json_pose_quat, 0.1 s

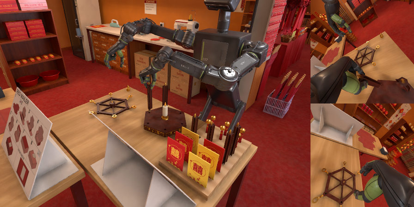R 523 -400 244, 1 1 -100, 86 -51 0, 52, tips 15 13 124, 24 81 126, 6 80 125, -10 40 66, -21 39 59. L 490 -157 174, 0 0 -100, -21 98 0, 6, tips 15 -32 124, 16 -60 125, 7 -45 63, -10 -42 56, -22 -41 51. Base. Camera 1169 530 626, -63 -59 -50, -68 73 0
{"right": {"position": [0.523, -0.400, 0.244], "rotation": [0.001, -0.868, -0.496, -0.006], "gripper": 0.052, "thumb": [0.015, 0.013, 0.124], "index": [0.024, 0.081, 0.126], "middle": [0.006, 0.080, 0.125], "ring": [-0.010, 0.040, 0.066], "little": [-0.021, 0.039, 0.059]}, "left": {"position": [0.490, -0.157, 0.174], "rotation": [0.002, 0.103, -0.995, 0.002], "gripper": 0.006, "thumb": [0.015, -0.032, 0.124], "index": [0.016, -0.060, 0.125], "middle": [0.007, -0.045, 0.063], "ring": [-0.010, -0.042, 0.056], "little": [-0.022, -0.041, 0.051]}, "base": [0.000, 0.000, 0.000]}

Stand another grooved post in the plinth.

{"right": {"middle": [0.006, 0.081, 0.125]}, "left": {"position": [0.491, -0.157, 0.172], "gripper": 0.000, "thumb": [0.017, -0.045, 0.120], "index": [0.018, -0.047, 0.121], "little": [-0.021, -0.041, 0.051]}}
